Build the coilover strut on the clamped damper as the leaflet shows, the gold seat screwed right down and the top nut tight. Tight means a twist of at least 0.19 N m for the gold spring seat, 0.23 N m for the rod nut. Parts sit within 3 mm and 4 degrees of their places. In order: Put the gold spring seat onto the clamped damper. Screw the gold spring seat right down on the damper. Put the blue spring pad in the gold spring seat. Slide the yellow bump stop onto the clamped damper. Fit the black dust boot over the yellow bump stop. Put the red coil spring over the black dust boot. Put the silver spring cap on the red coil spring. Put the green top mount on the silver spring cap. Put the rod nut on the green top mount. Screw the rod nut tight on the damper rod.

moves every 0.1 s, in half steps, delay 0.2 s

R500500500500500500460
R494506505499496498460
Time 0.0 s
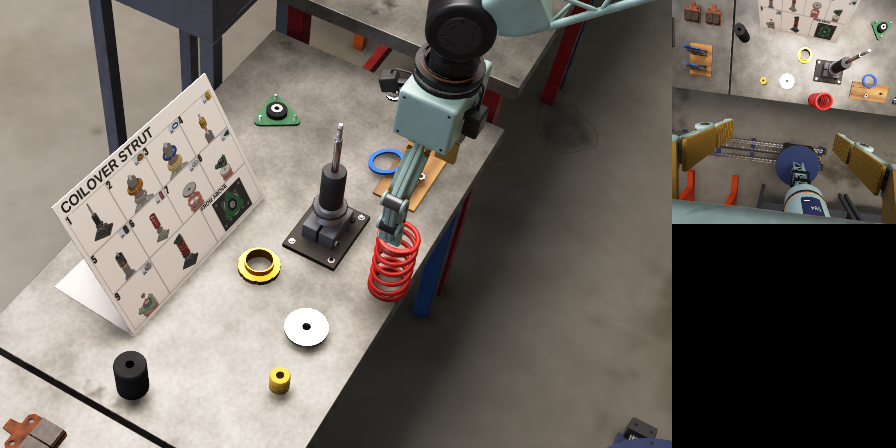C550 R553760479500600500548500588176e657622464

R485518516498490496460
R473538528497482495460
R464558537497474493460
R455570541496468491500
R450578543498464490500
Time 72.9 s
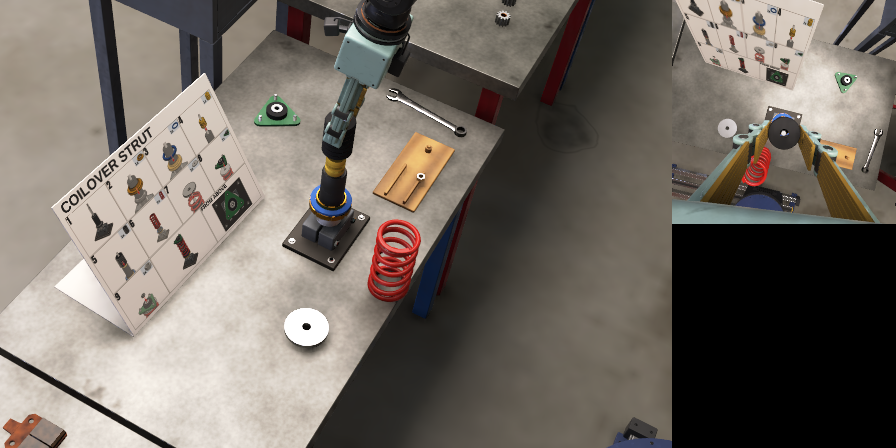C550 R530800557484598507538500593055e629649506

R500502500
R502512499
R501524497
R502540499
R502550499
R502556499
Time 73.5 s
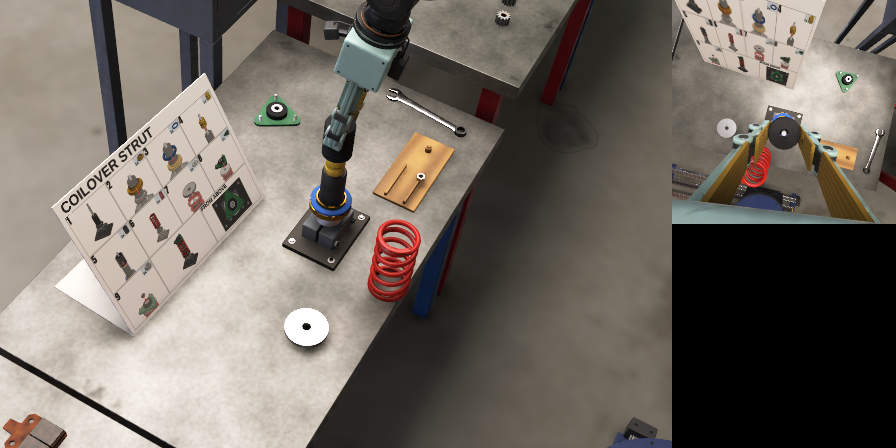C550 R530803556484598507538500593055e628650506

R500554500
R500550500
R500544500
R502534499
R500526500
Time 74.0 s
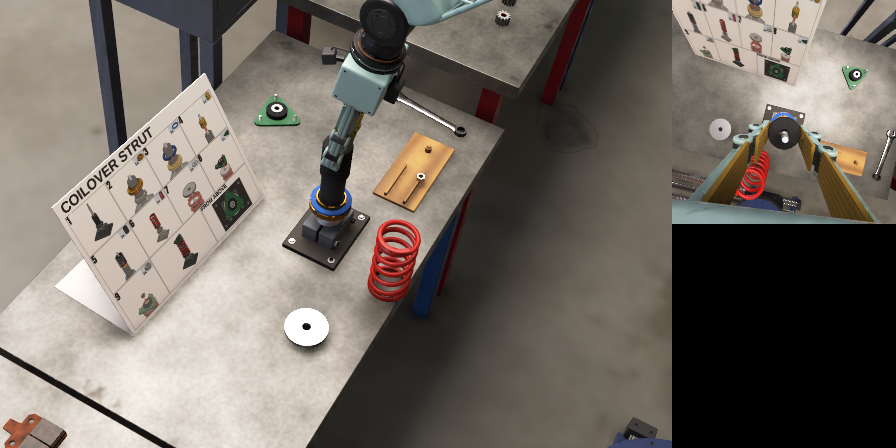C550 R530817556484599506538500593055e622657509

hold
R500504500
hold
hold
R500500500500500500526
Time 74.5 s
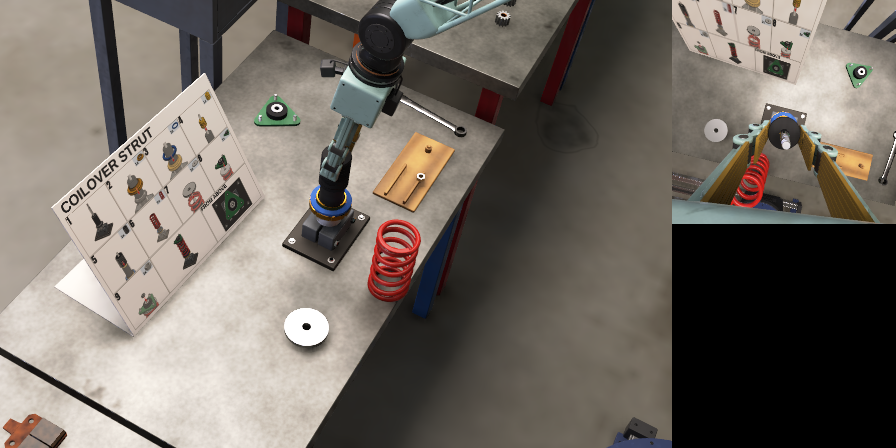C550 R530822556484598507538500593055e620659510

hold
hold
hold
hold
hold
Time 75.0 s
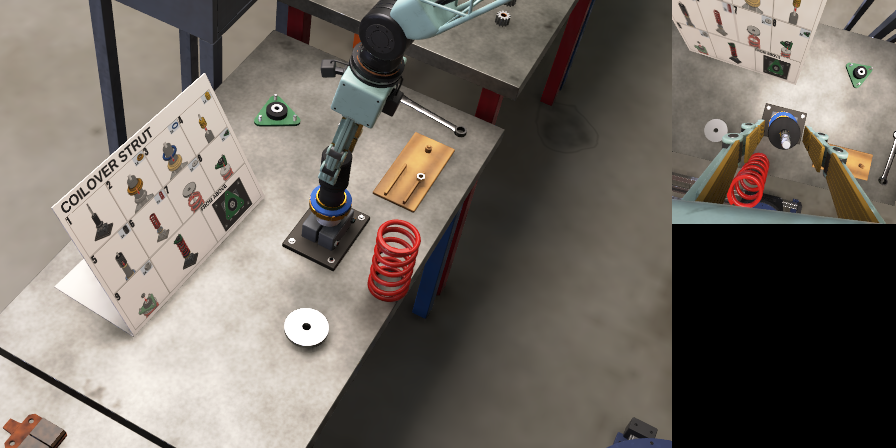C550 R530822556484598507538500593082e621659510

R500496500
R498484501
R500466500
R503440496
R508418489499496498500
R523406474498490496500
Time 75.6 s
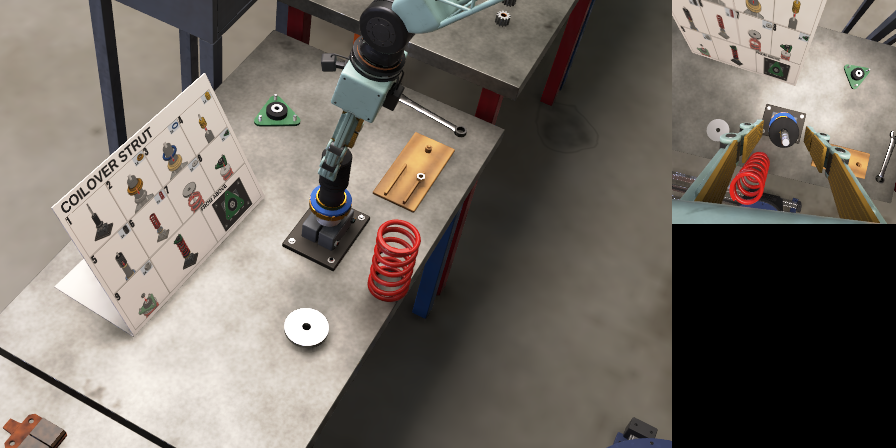C550 R530817556484598507538500593081e622657509

R540414457499486494533
R558450440498480492500
R569494430497474488500
R573532429496472486500
R572552427496470486500
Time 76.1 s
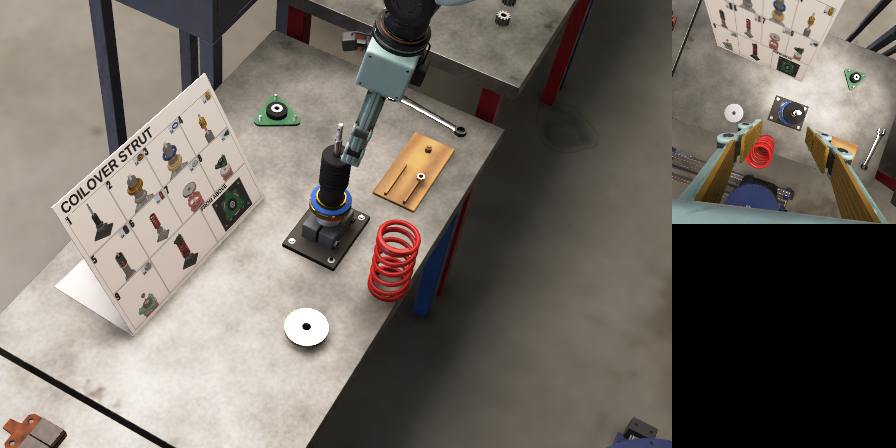C550 R539799546486599505526499597093e634644501

R565570432496470486500
R558582440496470486500
R548588456497472488500
R537584470499474487500
R522568485499480489500
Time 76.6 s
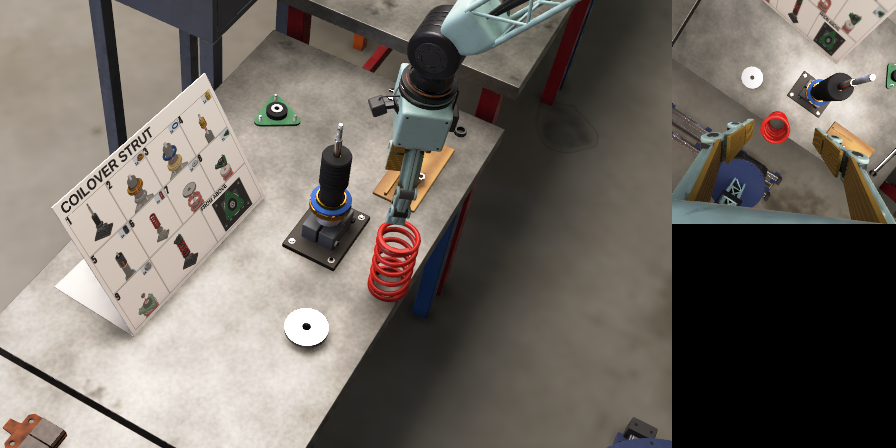C550 R556815529494600501500499600114e634642496

R510548493499486494500
R504524498
hold
hold
hold
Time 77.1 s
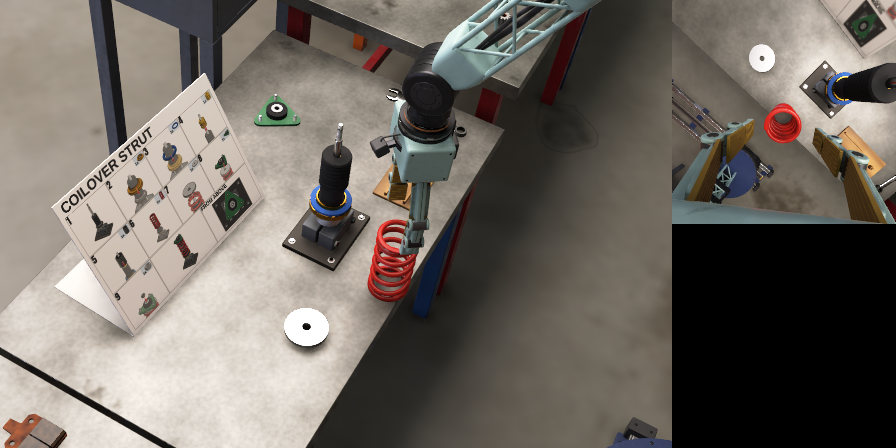C550 R560828526500600500486500599114e625649498

R499514498
R501530497
R501550497
R501560497
R499558498
R496550497
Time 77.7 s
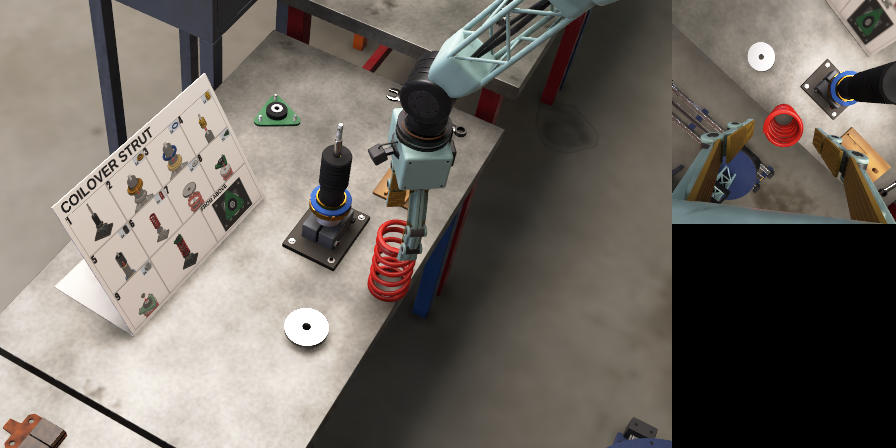C550 R560834526500600500487500599114e622652499

R499536498
R502528499
R503514501
hold
hold
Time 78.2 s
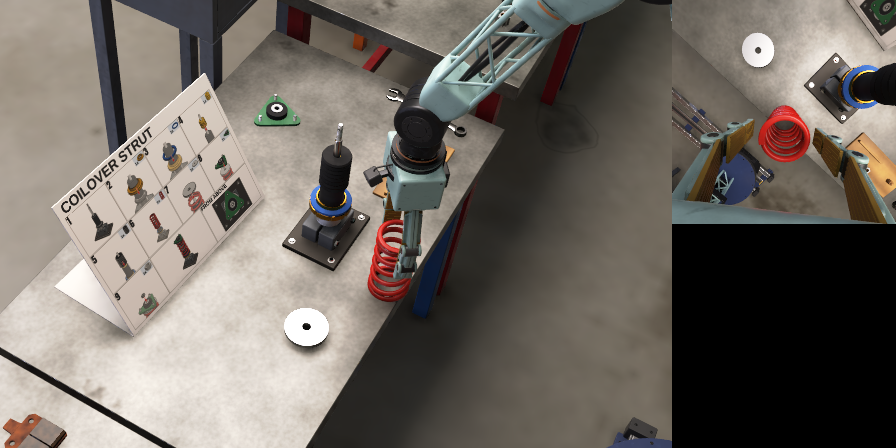C550 R560846525500600500487500599114e615660501

R500500500500500500460
R500502500500500500460
R500502500500500500460
R500500500500500500462
hold
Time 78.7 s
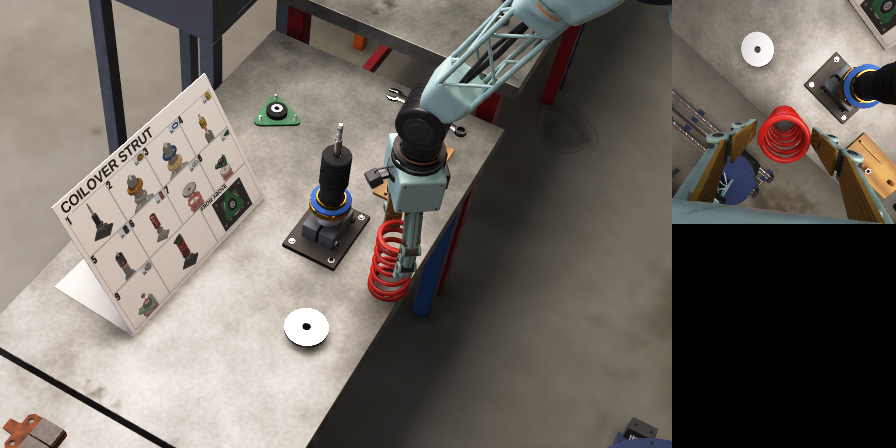C550 R560846525500600500487500599099e615660502

hold
R500498500
R502486499
R502468499
R500436500
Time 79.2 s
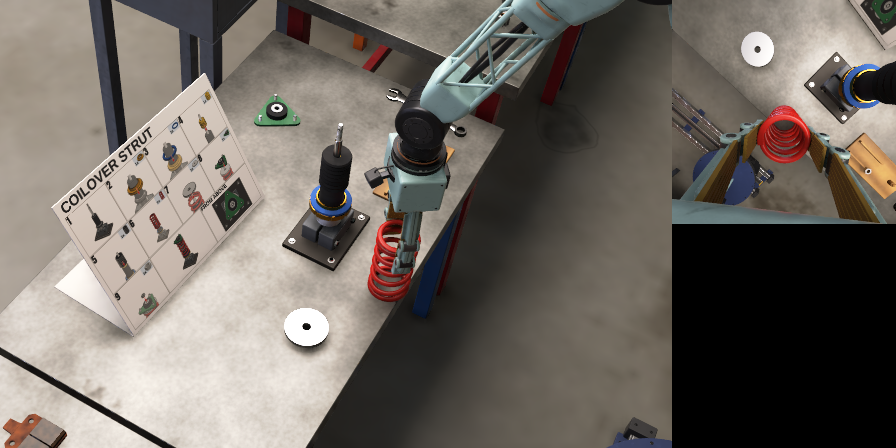C550 R560846526500600500486500599081e615660502

R498414501
R497396504
R495398504
R499420503
R498448501
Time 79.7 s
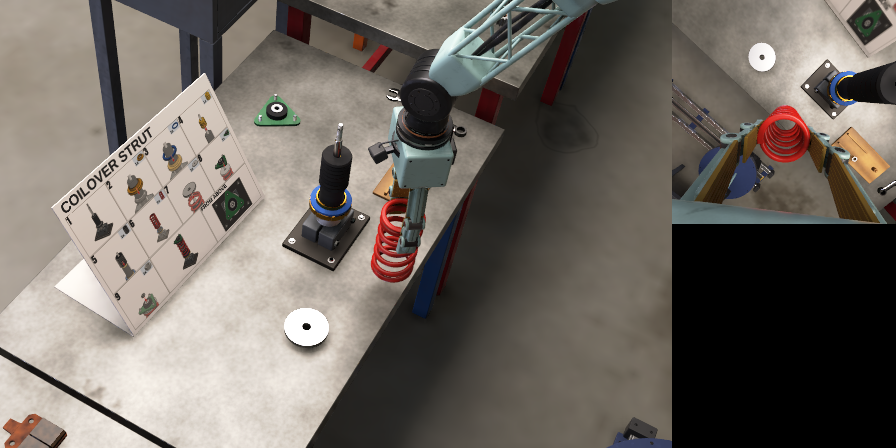C550 R560828526500600500486500599080e624651498

R500474500
hold
hold
R495478503
R489456505
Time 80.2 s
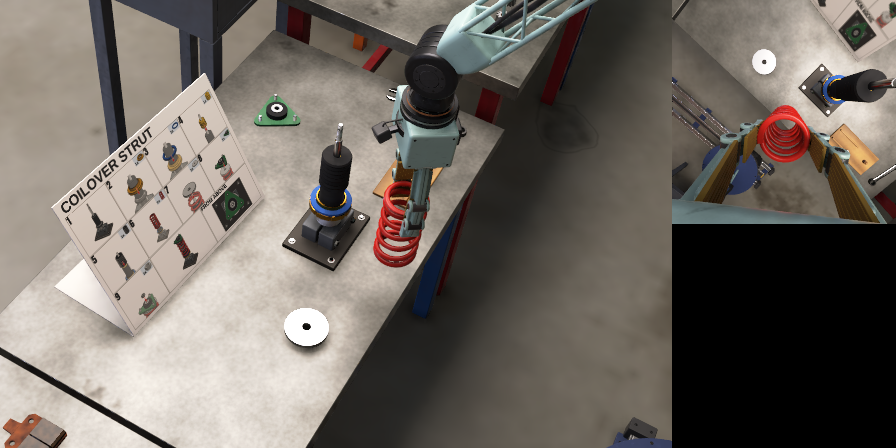C550 R560819526500600500486500599080e630644496

R481426511
R477408517
R476394524
R478390528
R478386528
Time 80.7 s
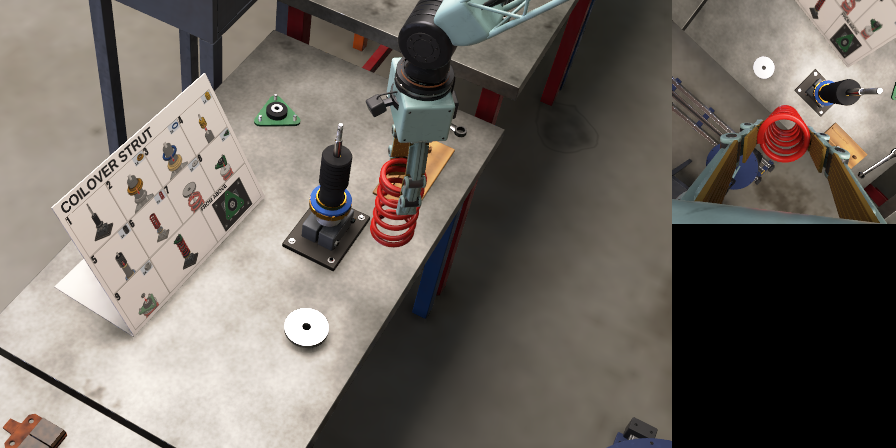C550 R556804529501600500486500599080e634641494

R477384526
R475386523
R472394524
R462404533
R449416548
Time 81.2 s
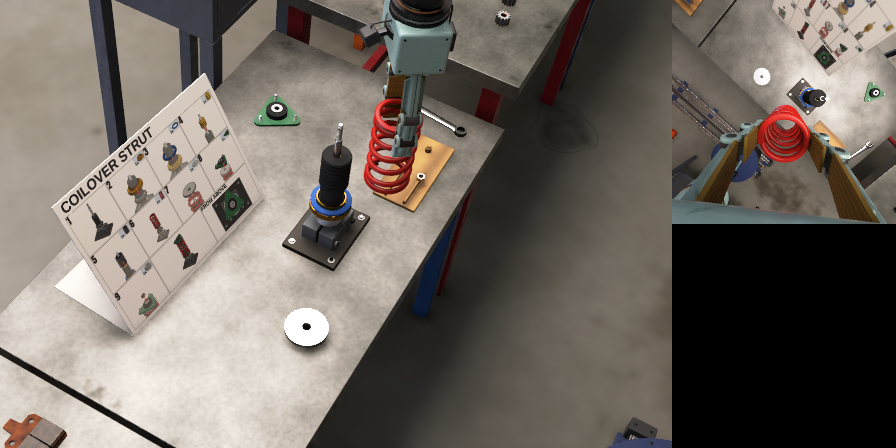C550 R550775535501600500486500599080e643634492

R437438563
R430460572
R435494570
R447522558
R468554535
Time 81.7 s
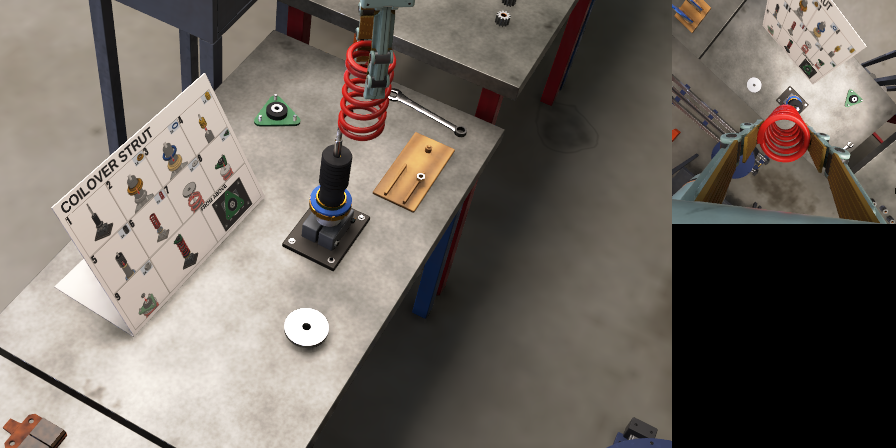C550 R536759550502600499486501599080e637640498

R485574516
R496582502
R501578497
R501566497
R501548497
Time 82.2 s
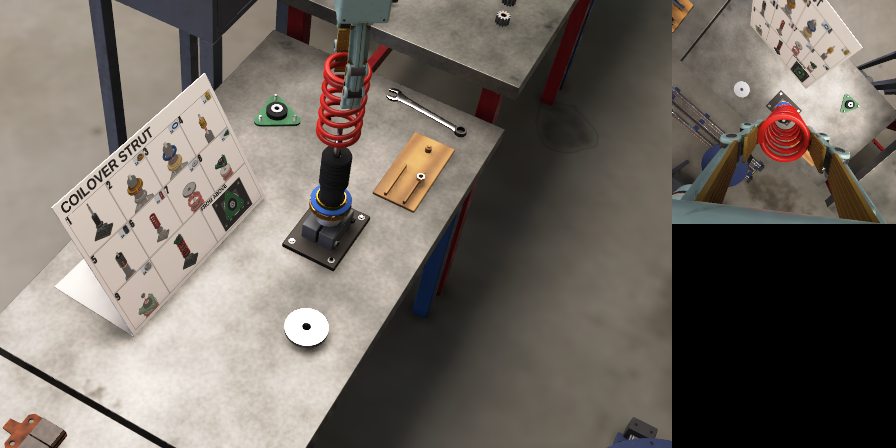C550 R529776557500600500487500599080e628650505

R501522497
hold
hold
hold
R499508498
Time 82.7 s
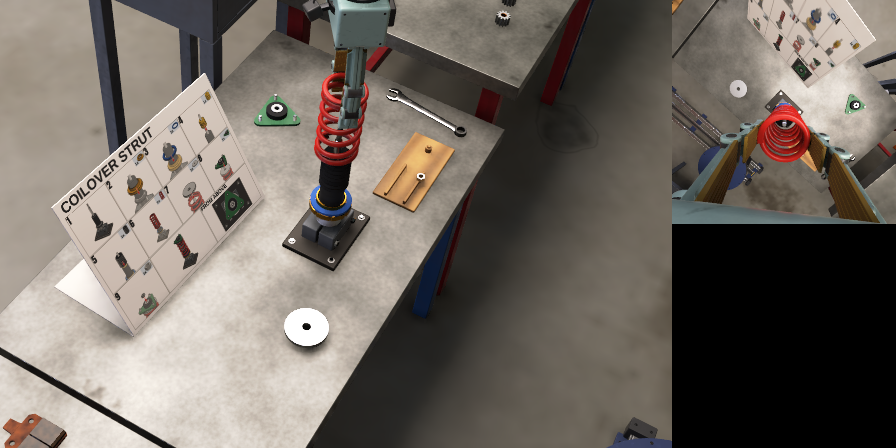C550 R529785556500600500487500599080e625653507

R499522498497500499500
R499536498
R500542500
R499558498
R499574498
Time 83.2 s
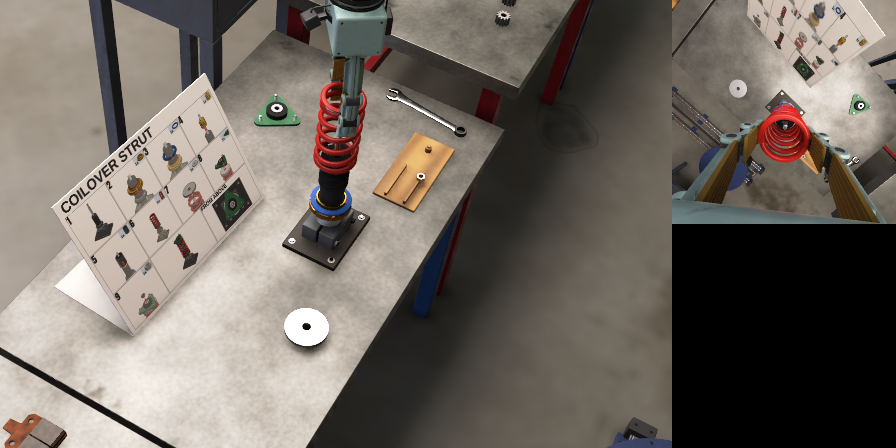C550 R529791556501600499487501599080e623655508

R500582500
R503572501
R502554499
R502536499
R504524498
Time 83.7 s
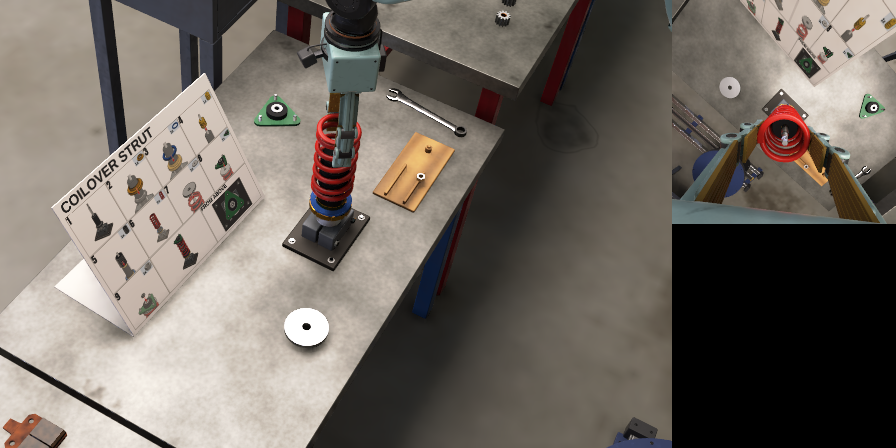C550 R529811556500600499487501599080e617662511

R502522499
R502518499
R500514500
R500508500
R500504500
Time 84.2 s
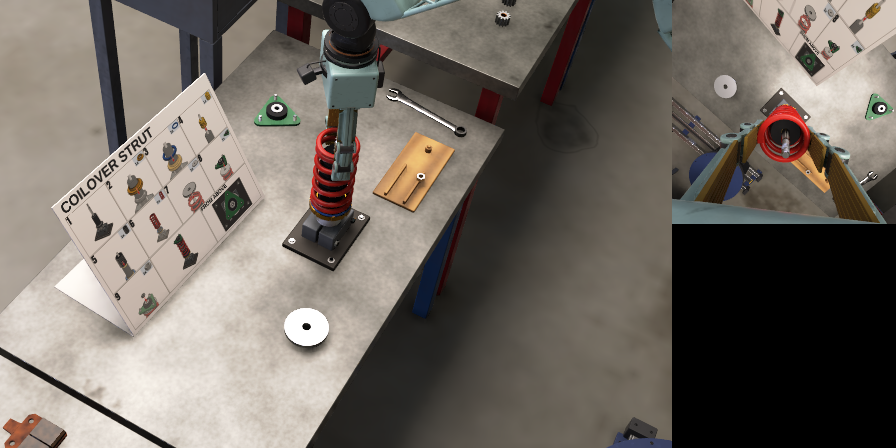C550 R529819556500600499486501599080e615666512

hold
hold
hold
R501508502500500500527
hold
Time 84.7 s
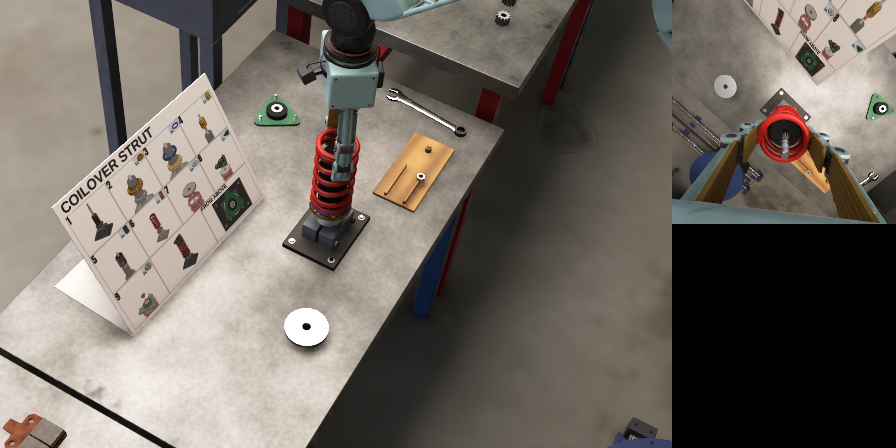C550 R529819556501600499486501599080e614666513

hold
hold
hold
hold
R500496500
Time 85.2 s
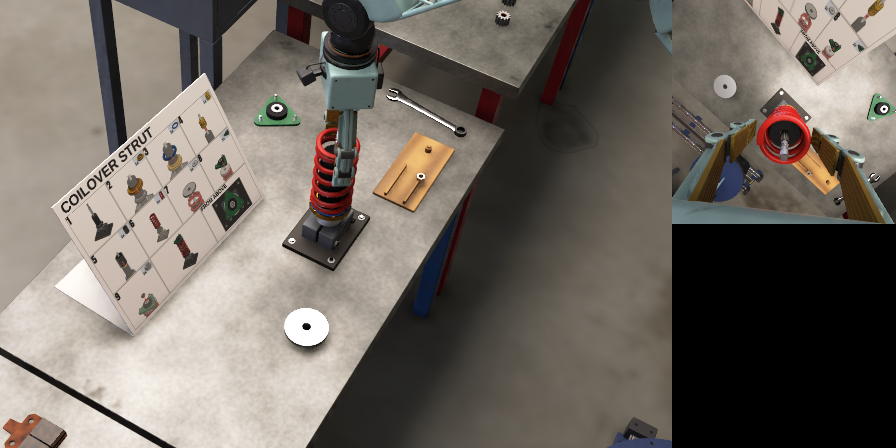C550 R529820556501600498486502599107e614667513

R500484500
R500464500
R500436500
R498414496
R498398486
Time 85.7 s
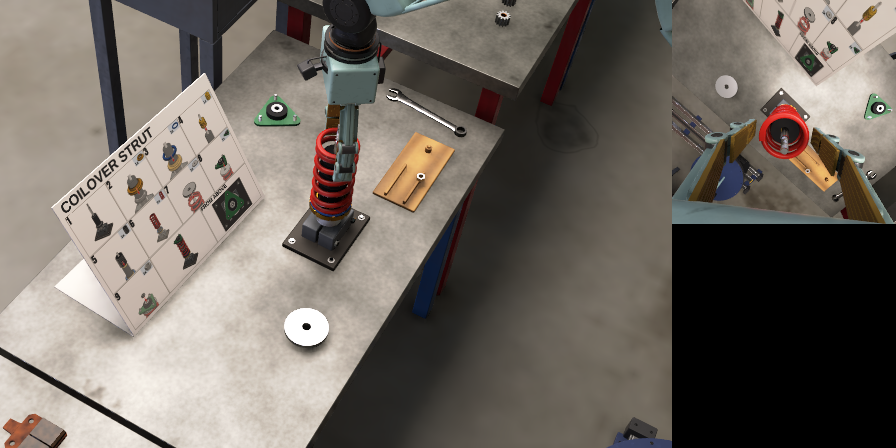C550 R529813556500600499486501599108e617663512

R494396472500500500506
R491416447
R488446422
R486490403
R485524397501500497497
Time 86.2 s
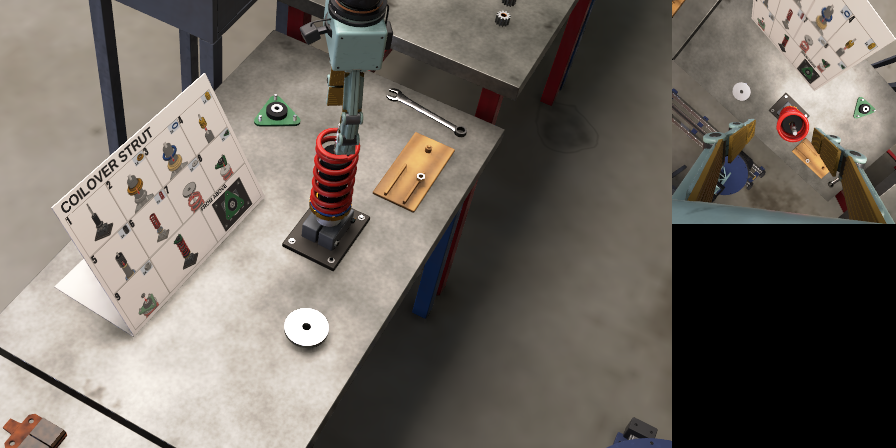C550 R528791548499600499487501599114e623654505

R484548399
R484556404
R486566409498500501507
R486576414
R488584422
